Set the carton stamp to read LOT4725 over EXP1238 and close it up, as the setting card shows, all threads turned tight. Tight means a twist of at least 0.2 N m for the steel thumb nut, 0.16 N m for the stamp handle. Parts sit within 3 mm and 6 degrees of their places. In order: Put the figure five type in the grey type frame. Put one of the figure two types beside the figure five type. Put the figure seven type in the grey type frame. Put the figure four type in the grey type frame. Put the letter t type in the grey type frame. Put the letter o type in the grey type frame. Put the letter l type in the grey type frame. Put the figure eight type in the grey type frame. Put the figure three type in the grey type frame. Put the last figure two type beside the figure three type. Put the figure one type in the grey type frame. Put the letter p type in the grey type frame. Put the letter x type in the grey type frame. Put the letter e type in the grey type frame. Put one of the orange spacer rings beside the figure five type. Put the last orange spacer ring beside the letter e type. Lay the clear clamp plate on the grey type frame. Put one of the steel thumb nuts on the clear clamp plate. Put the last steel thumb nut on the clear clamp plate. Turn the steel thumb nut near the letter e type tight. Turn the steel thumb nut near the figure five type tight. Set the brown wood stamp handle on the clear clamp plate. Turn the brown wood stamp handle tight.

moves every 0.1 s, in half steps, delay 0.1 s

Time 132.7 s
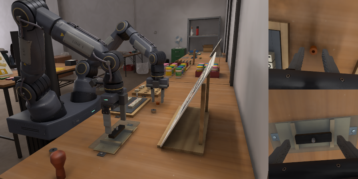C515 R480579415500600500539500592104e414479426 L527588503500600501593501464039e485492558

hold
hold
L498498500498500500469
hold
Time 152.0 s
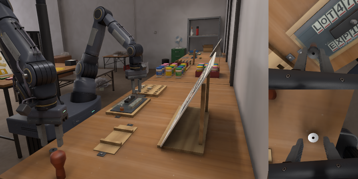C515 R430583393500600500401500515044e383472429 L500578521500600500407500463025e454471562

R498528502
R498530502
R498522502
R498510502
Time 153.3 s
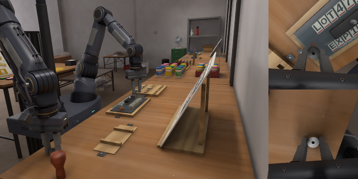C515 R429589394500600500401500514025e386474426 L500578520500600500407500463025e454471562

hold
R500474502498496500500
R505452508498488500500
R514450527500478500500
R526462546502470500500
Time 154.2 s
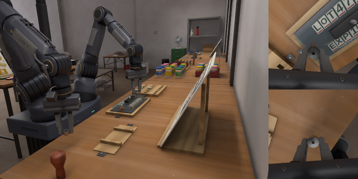C515 R439578408500600499402500482025e381471432 L500578521500600500407500463025e454471562

R540492569502464500500
R542490569500464500500
R540490569500466500500
R540492569500466500500
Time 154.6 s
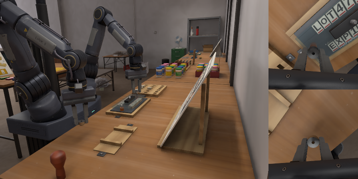C515 R448577422499600499410499457025e385472431 L500578521500600500407500463025e454471562

R542492569502466498500
R542492569502466498500
R540490567500466500500
R540490569500464500500
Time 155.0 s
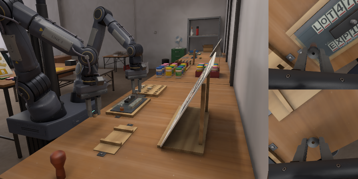C515 R457575437500600500424500435025e392472429 L500578521500600500407500463025e454471562

R540492569500464500500
R540492569500466500500
R542492569502466500500
R540492567502466500500
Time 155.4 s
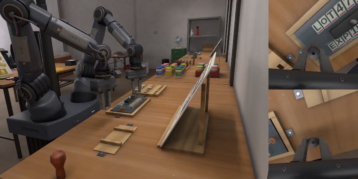C515 R466574452499600499444499417025e402474429 L500578521500600500407500463025e454471562

R540490569500464498500
R540490569500466498500
R540492567500466500500
R537496561500468500500
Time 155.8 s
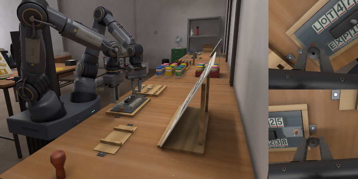C515 R476572467500600500467499405025e414477431 L500578521500600500407500463025e454471562

R526510544502474500500
R512520525502480500500
R505514510
R500504504500498498500
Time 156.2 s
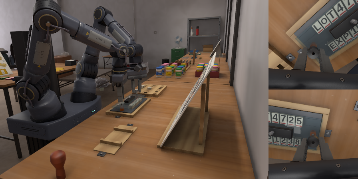C515 R481574475499600500485500401025e424481433 L500578521500600500407500463025e454471562

hold
hold
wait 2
R498500498
R498500496
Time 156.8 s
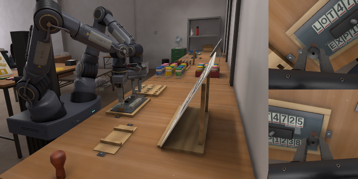C515 R481575475500600500485500401025e425481433 L500578521500600500407500463025e454471562

hold
hold
hold
R494502501
R492508501
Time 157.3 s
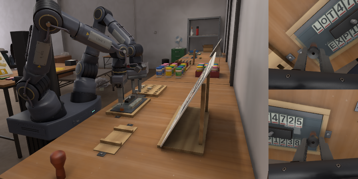C515 R481575475500600500485500401025e425481433 L500578521500600500407500463025e454471562

R494512501
R498514500
R498508500
hold
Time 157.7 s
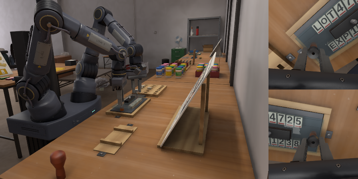C515 R480578475500600500485500401025e425481433 L500578521500600500407500463025e454471562

hold
R498504500 L498504500
R498510500500506500500 L498510500500508500500
R498508500500546500500 L498508500500546500500
R498502498500588500500 L498502500500588500500
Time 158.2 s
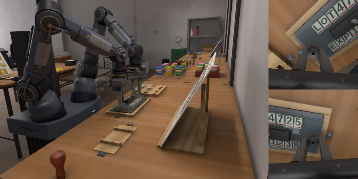C515 R480579475500600500483500401025e426482433 L500579521500600500406500465025e454471561

R498502498500606500500 L498502500500606500500
R498502498500610500500 L498502500500608500500
R496502496500610500500 L498502500500610500500
R496502496500614502500 L496502500500614500500
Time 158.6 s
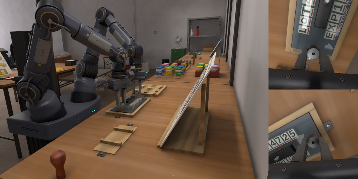C515 R480579475500600500422500437025e425479438 L500579521500600500407500536025e456472564

R496502496500612502500 L496502502500612500500e516508519
R496502496498612502500 L496502502500610500500
R494502497498610502500 L496502502502610500500
R494502495498612502500 L496502502502612500500
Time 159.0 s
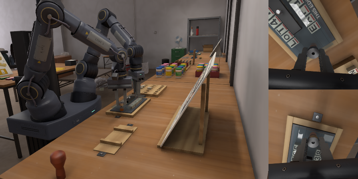C515 R481579476500600501401500516025e423476444 L500579520500600499464501593025e459473568

R494502497500612502500 L496500504502612500500
R494502497500612502500 L496502504502612500500
R492502497500610502500 L496502504502610500500
R492502497500614502500 L498502504502612500500
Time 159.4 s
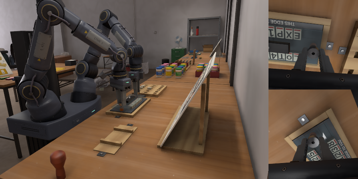C515 R481579475501600500445500584025e422474451 L500579520500600499546500589025e460474571

R492502499500612504500 L498502504502612500500
R490502499500612504500 L499502506502612500500
R490502501500612502500 L499502506502610500500
R490502501500612502500 L499502506502610498500
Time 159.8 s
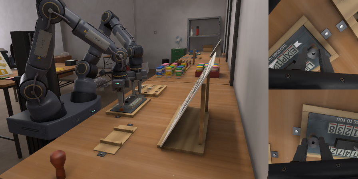C515 R481579475501600500526500597025e421472458 L500579520500600499597501525024e462476573

R492502501500610504500 L501502506502610498500e516514519
R492502503502612502500 L501502506502614500500
R492502503502614502500 L500500504502612500500
R492502503500612502500 L498502502500612500500
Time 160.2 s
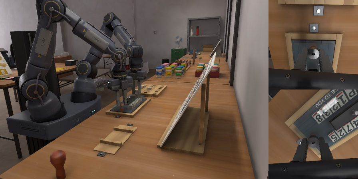C515 R481579475501600500589500546025e419472465 L500579520500600500584500445024e465478577

R494502504500612502500 L498500502500614500500
R494502504500612502500 L498500502500612500500
R496502504500612500500 L498500502500612500500
R496502504500606500510 L498502502500604500510
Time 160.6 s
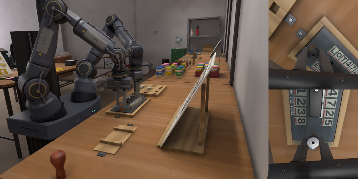C515 R480579475500600500594500465025e419472475 L500579520500600500516500401023e468481580

R498502502502564500508 L498502502500562500500
R498502502502526500500 L498500502500524500500
R498502502500504500500
hold
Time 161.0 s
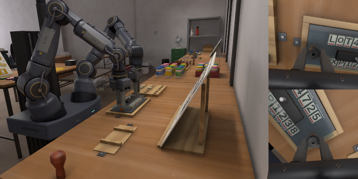C515 R480579475500600500564500424025e418473481 L500579521500600500466500406033e469483582

L498500500
hold
hold
R498498500500494500500 L498498500500492500500
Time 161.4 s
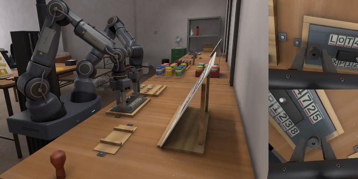C515 R480580475500600500565500424033e418473481 L500580521500600500466500406033e469483582

R498498500500454500500 L498498500500454500500
R498498498500412500500 L498498498500412498500
R498498498500392500500 L498498498500392498500
R498498500500390500500 L498498500500390500500
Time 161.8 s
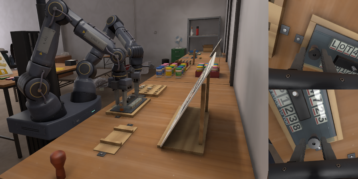C515 R480580475500600500587500450033e419472477 L500580521500600500500500400033e468481580

R498498500502392500500 L498498500500392500500
R498498498502390500500 L498498498500390500500
R498500498500392500500 L498498498500390500500
R498500500500390500500 L498498500500390500500
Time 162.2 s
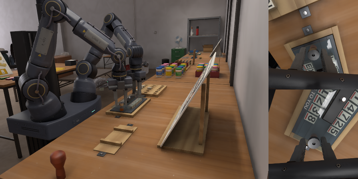C515 R480579475500600500595500530033e420472467 L500580521500600500574500433033e465478577

R498498500500390500500 L498498500500390500500
R498498500500388500500 L498498500500388500500
R498498500500388500500 L498498500500388500500e495496490
R498500500500390500500 L498498500500390500500
